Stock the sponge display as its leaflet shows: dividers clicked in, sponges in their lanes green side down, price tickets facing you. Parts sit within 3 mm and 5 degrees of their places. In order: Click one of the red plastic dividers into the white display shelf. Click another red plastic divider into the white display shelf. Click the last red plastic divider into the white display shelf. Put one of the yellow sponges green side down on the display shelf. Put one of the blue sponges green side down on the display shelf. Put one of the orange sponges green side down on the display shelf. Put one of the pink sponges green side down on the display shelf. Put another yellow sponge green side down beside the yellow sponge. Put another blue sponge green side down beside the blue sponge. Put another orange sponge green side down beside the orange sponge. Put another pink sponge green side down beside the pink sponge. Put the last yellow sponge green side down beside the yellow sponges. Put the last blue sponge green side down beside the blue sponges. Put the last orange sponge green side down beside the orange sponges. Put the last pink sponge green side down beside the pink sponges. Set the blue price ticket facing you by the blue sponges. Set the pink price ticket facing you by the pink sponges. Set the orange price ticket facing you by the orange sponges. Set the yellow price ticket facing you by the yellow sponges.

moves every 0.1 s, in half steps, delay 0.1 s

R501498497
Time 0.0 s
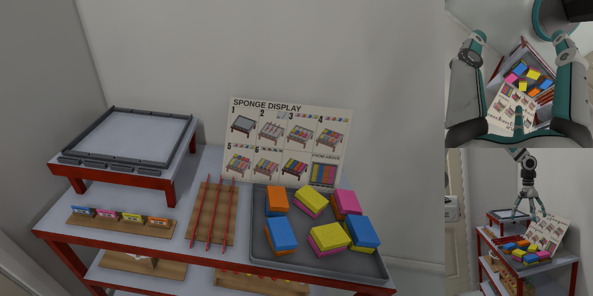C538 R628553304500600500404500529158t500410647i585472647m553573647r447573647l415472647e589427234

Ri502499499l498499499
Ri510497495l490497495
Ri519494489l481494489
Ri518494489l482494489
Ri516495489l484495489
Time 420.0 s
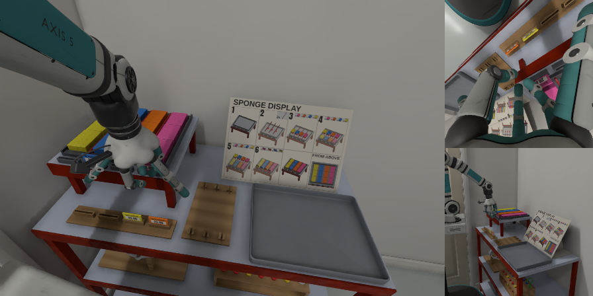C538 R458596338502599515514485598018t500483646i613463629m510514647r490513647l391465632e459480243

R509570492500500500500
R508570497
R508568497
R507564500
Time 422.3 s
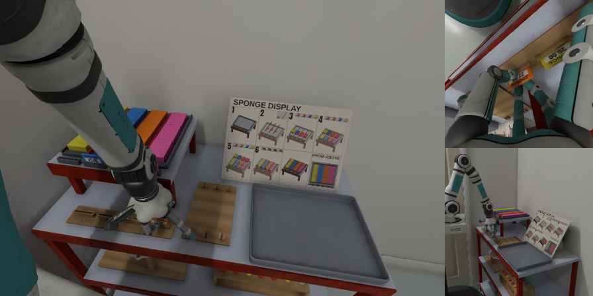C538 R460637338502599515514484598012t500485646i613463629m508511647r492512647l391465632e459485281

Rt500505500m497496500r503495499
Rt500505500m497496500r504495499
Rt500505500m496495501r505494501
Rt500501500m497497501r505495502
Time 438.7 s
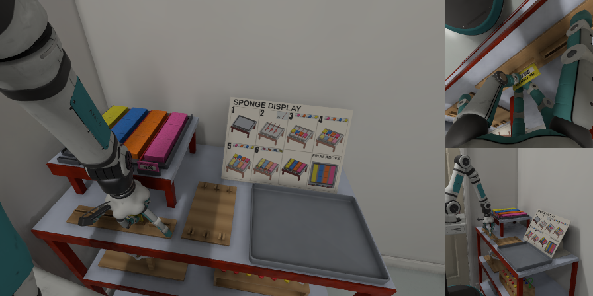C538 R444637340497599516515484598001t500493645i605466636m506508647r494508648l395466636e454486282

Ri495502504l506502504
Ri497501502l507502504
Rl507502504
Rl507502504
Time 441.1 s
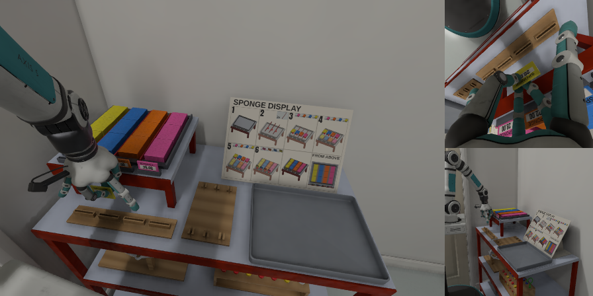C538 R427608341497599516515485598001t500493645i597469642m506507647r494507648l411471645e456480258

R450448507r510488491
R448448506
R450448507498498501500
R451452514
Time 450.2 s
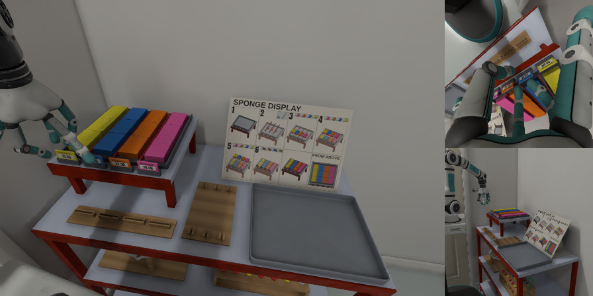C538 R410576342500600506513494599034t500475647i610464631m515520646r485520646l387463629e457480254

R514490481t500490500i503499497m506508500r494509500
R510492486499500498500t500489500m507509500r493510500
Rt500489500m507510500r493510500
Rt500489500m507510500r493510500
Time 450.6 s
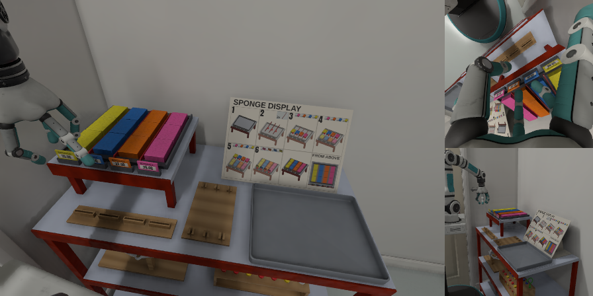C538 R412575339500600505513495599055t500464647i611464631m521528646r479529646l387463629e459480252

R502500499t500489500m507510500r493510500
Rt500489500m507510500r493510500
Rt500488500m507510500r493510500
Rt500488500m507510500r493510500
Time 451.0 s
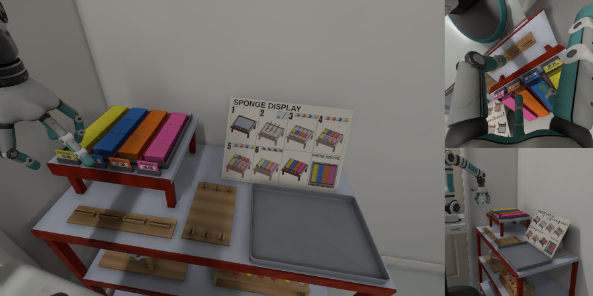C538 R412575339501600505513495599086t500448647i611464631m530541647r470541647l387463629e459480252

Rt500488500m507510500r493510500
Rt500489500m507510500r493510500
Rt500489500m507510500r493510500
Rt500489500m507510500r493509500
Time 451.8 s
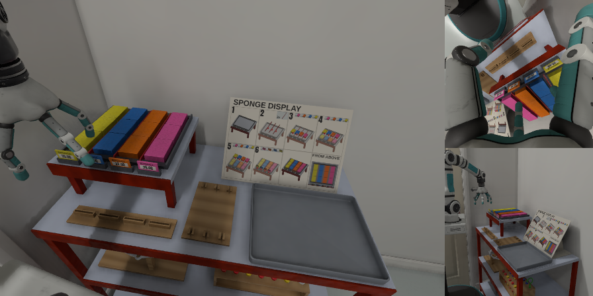C538 R412575339501600505513495599144t500419647i611464631m547564647r453564647l387463629e459480252

Rt500491500m506508500r494508500
hold
hold
hold
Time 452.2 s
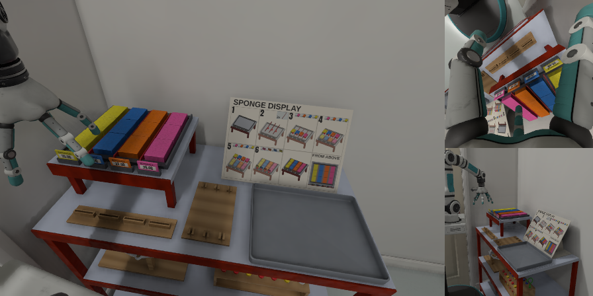C538 R412575339501600505513495599158t500410647i611463631m553573647r447573647l387463629e459480252

hold
hold
hold
hold
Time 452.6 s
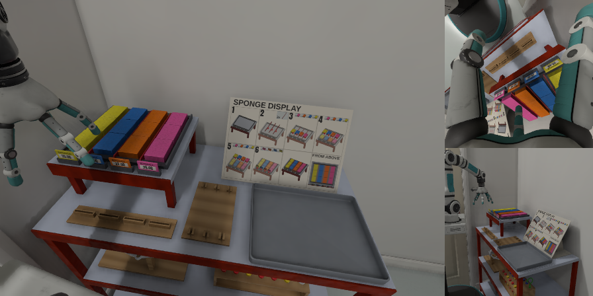C538 R412575339501600505513495599158t500410647i611463631m553573647r447573647l387463629e459480252

hold
hold
hold
hold
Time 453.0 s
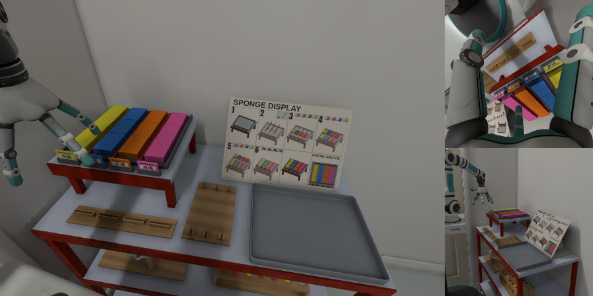C538 R412575339501600505513495599158t500410647i611463630m553573647r447573647l387463629e459480252

done
